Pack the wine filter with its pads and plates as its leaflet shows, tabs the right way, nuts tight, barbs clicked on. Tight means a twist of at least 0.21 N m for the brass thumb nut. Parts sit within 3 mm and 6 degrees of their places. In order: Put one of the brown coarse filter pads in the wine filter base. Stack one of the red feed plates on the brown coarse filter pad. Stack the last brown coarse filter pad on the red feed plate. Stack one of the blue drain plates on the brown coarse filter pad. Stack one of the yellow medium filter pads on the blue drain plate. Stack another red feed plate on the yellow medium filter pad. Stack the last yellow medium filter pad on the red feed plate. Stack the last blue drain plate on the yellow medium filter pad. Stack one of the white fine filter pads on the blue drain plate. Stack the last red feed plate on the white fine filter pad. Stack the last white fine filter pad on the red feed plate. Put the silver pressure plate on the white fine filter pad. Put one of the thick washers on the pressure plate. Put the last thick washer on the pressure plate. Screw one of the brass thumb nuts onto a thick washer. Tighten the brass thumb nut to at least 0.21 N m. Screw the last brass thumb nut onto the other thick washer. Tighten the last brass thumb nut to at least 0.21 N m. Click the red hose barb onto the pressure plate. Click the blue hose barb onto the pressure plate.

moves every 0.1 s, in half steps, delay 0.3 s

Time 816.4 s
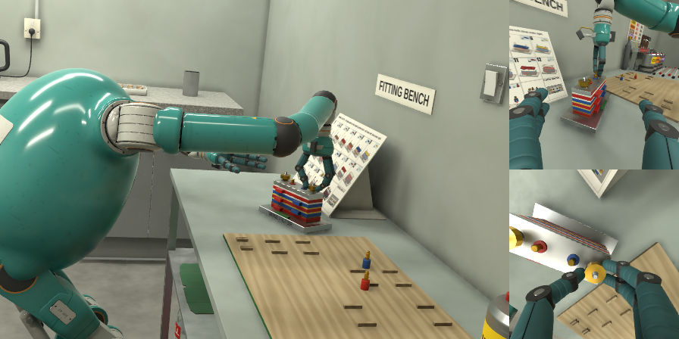C514 R555612687500600500589500454024t500479646i512520646m488520646e524568621 L510612722584509446446500416126t500575645i512426647m488426647e394594784

Rt500496500m500504500
hold
hold
R500500500500496500500
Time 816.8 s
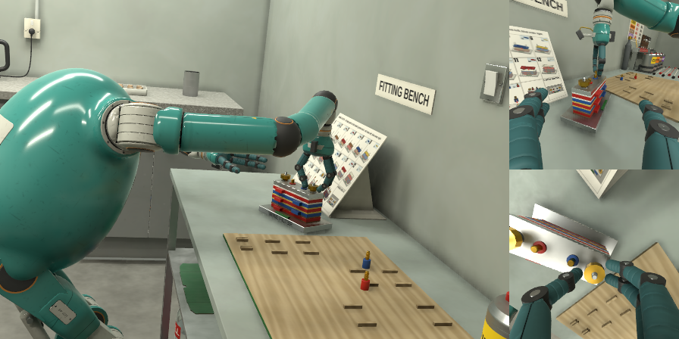C514 R556612687500600500589500454033t500474646i512525646m488524646e524568621 L510612722584509446446500416126t500575645i512426647m488426647e394595784

R500500500500460500500
R499500497500418500500
R499500497500396500500
R501500498500390500500
R501500498500390500500e500492500
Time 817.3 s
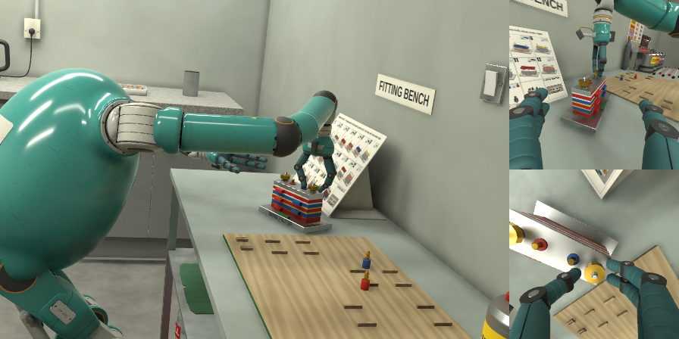C514 R556612687500600500594500465036t500473646i512525646m488526647e524568621 L510612722584509446446500416126t500575645i512426647m488426647e394595784

R501500498500390500500
R500500500500392500500
R501504498498396499500
R500498500500432500500
